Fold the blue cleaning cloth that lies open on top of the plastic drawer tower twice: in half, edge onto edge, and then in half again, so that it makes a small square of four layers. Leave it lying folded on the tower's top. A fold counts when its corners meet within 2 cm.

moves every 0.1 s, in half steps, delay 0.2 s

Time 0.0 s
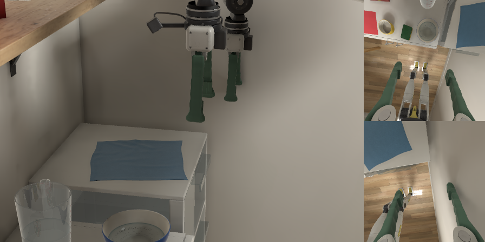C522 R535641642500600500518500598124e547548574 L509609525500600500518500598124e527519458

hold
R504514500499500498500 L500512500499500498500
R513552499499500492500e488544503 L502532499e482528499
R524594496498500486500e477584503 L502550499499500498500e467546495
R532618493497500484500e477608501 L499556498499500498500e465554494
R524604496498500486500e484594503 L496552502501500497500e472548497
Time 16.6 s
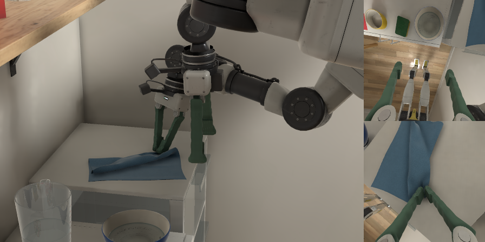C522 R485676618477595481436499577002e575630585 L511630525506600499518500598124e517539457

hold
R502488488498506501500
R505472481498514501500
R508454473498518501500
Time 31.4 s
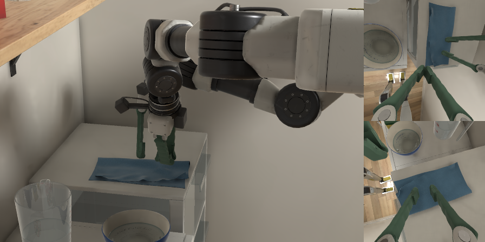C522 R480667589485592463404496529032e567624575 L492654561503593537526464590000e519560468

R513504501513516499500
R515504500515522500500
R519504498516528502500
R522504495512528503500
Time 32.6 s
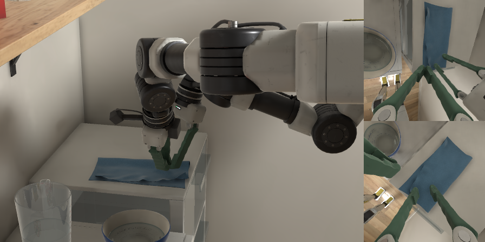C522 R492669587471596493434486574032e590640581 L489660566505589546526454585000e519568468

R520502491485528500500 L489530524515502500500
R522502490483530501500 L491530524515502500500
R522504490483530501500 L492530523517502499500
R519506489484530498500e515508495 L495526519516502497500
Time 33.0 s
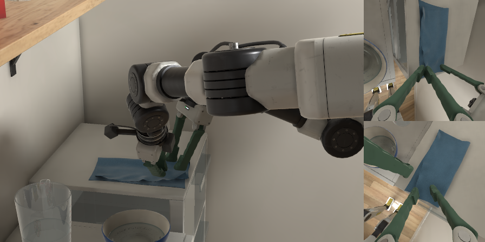C522 R496669585468594490453493588032e595643580 L487667571507582556527444578000e522576469

R518508490483530496500e512506497 L496520515514502498500
R511512495483528496500e510504493 L497516508509500500500
R506512498488526497500e508502492 L499514503
R502508499495516498500e504500498 L500512500
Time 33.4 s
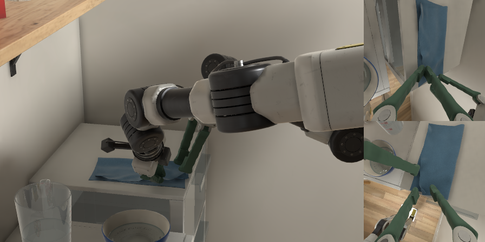C522 R501670583465593485478508597032e600645577 L485673575510575566528435570000e525584472

L500510500
R500500500500500500500
R500500500
hold
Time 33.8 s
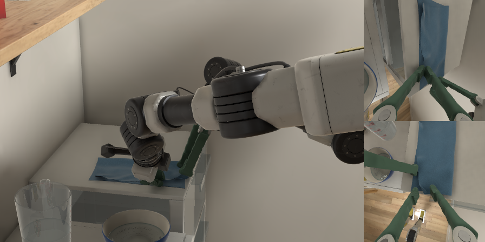C522 R501671583464592485488512599032e600645577 L485675576509574566528434570000e526585472

hold
R500508500 L501498502
R501516497 L502494504
R500512491 L501494506
R502502484 L501498506
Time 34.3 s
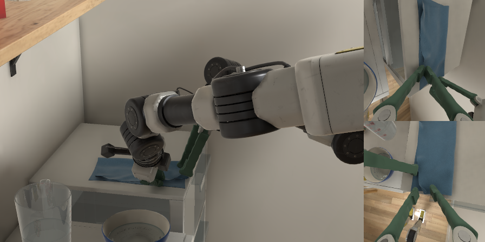C522 R502672582464592484488512599032e600645576 L485675576509574566528434570000e526585472

R502496484 L502504504
R503494486 L500508500
R501494487 L500506500
R502498488500500500490 L500504500
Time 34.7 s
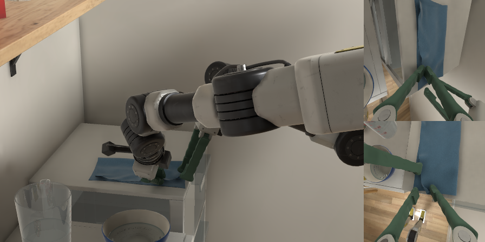C522 R502673580464592485488512599032e601646575 L486675577509574566528434570000e526585474

R499502494
R500508500500500500483
R498508505
R499504507500500500494
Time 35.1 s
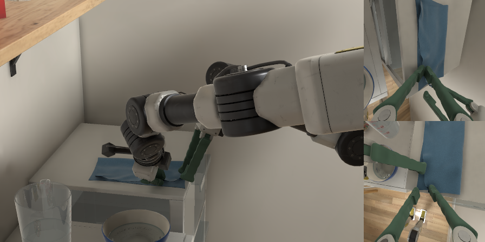C522 R502673577464592485488511599022e602646576 L486675577509574566528434570000e527586474

R499502507
R499502507500500500493
R499502507
R499500507
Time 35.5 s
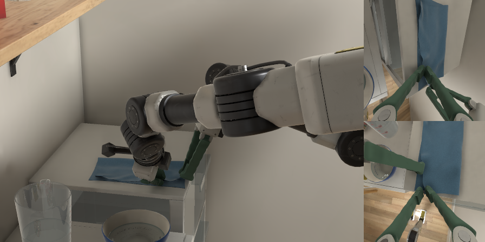C522 R502674579464592485488511599006e602646575 L486675577509574566528434570000e527586474

hold
hold
R498500501
hold
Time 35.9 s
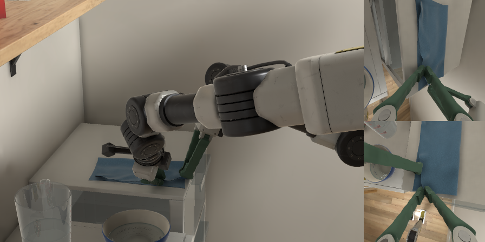C522 R502674580464592485488512599000e602646575 L486675577509574566528434570000e527586474

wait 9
R498498496
R499496492
R496496486
R495498485
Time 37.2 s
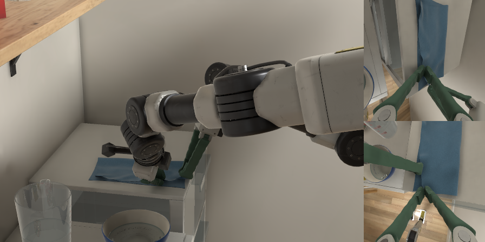C522 R502674579464592485488511599000e602646575 L486675577509574566528434570000e527586474

R495498483
R495498483
R495500483
R495502485
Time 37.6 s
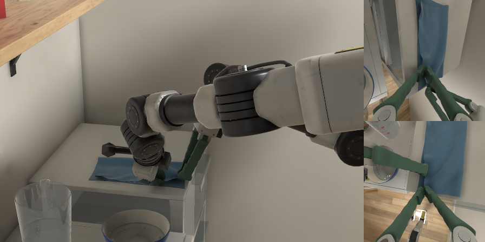C522 R501673576464592485488511599000e601646575 L486675577509574566528434570000e527586474

R496504486
R498504490
R499502494
hold
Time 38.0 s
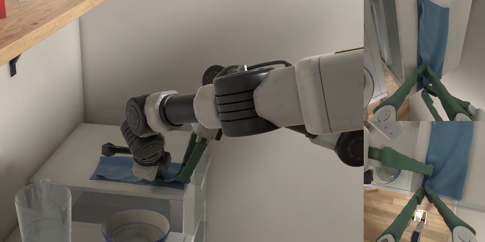C522 R500673572464592485488511599000e601645574 L486675577509574566528434570000e527586474

hold
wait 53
R497500497
R495502493
R493502490
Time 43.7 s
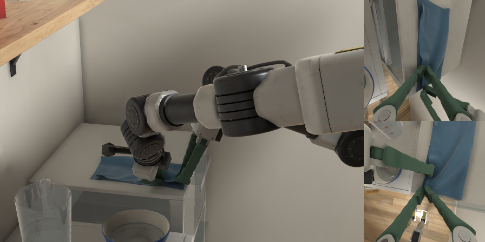C522 R500674572464592485488512599000e601645574 L486675577509574566528434570000e527586474

R495502489500500500513
R499500487
R501500487500500500519
R502500488
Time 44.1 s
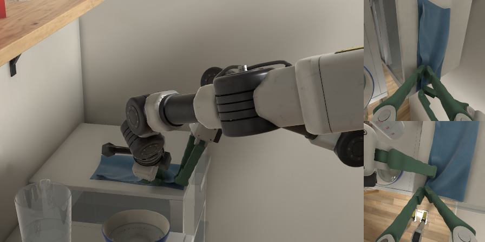C522 R499674570464592485488511599000e600645573 L486675577509574566528434570000e527586474

R500500491
R500502491
R502502488
R502504488
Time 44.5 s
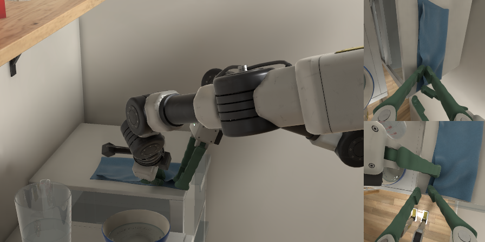C522 R499674567464592485488511599020e600645573 L486675577509574566528434570000e527586474

R500504491
R501506493
R500506496
hold
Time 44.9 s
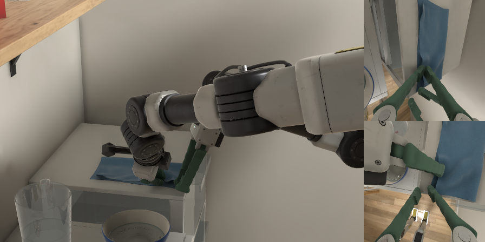C522 R500674565464592485488511599020e601645572 L486675577509574566528434570000e527586474

R500500500
R499488503
R497474508497500499504
R495468519
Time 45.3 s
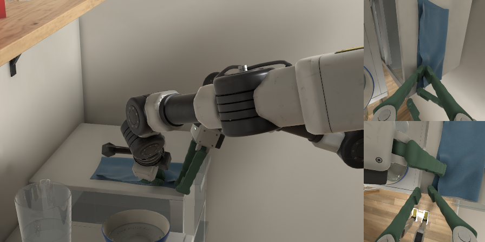C522 R500675565464592485488511599020e601646572 L486675577509574566528434570000e527586474

R497472528500500500500
R497484519
R499496507
hold
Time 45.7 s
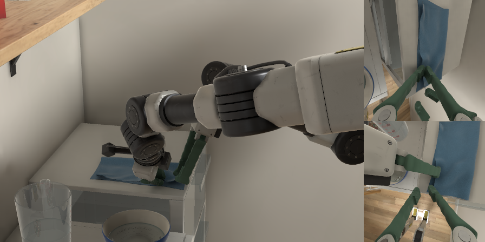C522 R499669568464592484488512599024e599645576 L486675577509574566528434570000e527586474

hold
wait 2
R507510525500500500506 L502498506500500500513
R512520547e512506503 L504492509500500500521
R510524537e511504495 L505490511
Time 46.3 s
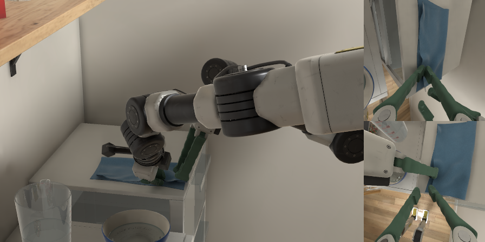C522 R499668569464592484488512599024e598645577 L486675577509574566528434570000e527586474

R504524514 L503492507500500500529
R501516502502500499496 L502494506
R499506503502500499490 L501498502500500500517
R499500507 L502502504
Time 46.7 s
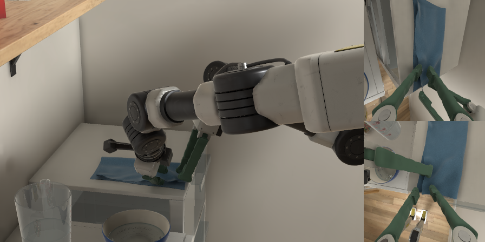C522 R501673576464592484488513598030e601645575 L486673579509574567528434570020e527585475

R498500505500502500492 L502506504498500501510
R497500503 L502504504
R498500501500500500494 L501508502
R499502498 L499510503
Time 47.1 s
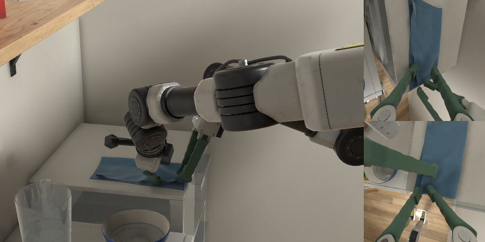C522 R501673577465592485488512599014e601645575 L487671580509574567528434570042e527583475

R498504496500500500493
R500504496
R500504496
hold
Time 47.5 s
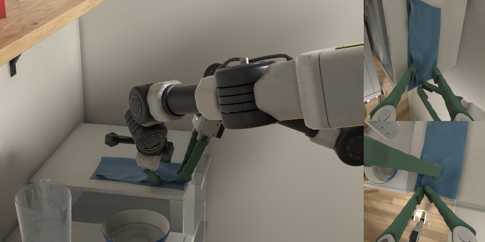C522 R501674577464592485488512599001e601645575 L487671581509574566528434570044e527583476

hold
R498500501
hold
hold
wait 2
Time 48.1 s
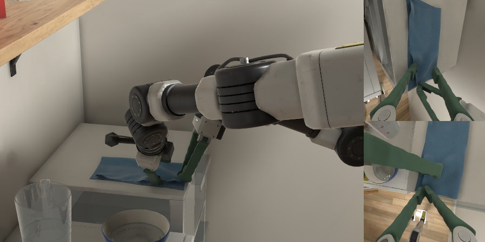C522 R501674576464592485488512599000e601646574 L487671581509575566528434570044e527583476

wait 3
R497500499500500500514 L500508500
R498496496500500500528 L500506500
R500494496
R499492498500500500521
R498492501
R500494504
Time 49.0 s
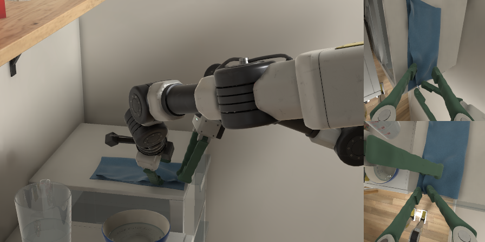C522 R501673575464592485488512599029e601646576 L487671581509575566528434570044e527583476

hold
hold
hold
R495506498508492494496
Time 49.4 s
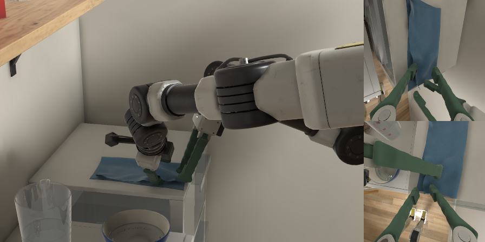C522 R501672576464592485488512599030e601645576 L487671581509574566528434570044e527583476

R489512496515484489489
R493512499517484488500 L500506500
R498510501516486491486
R501506502508490494500
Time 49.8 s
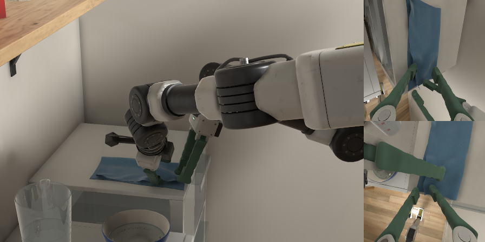C522 R500673575469594488483506598026e598644580 L487671581509574566528434570044e527583476

R503504501501496497497
R500504500
hold
R499506498
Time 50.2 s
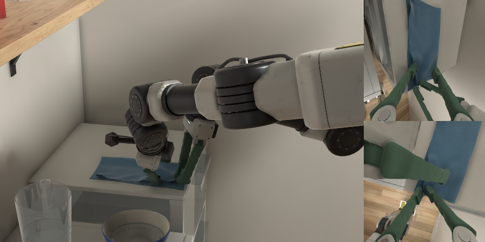C522 R500674575474596494476500597008e595643584 L487671581509574566528434570044e527583476

R500508500
R500506500500500500492
hold
hold
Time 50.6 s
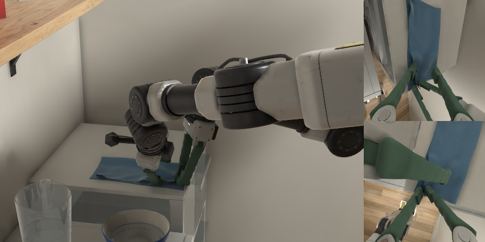C522 R500676575474596493476500597008e596643583 L487671581509574566528434570044e527583476

hold
hold
hold
hold
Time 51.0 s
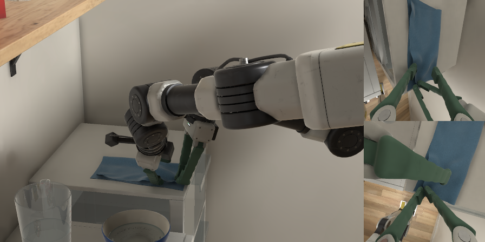C522 R500676575474596493476500597001e596643583 L487671581509574566528434570044e527583476

hold
R498500501
hold
R498498501
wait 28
R502490504493504505500
R501480506488506507500
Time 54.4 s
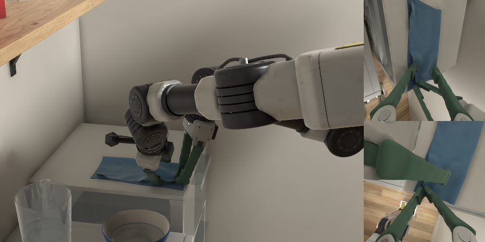C522 R500675575474596493476500597001e596643583 L487671581509574566528434570044e527583476

R501474508486506508500
R501468506485506511500
R501468506487506510500
R502472504488506507500
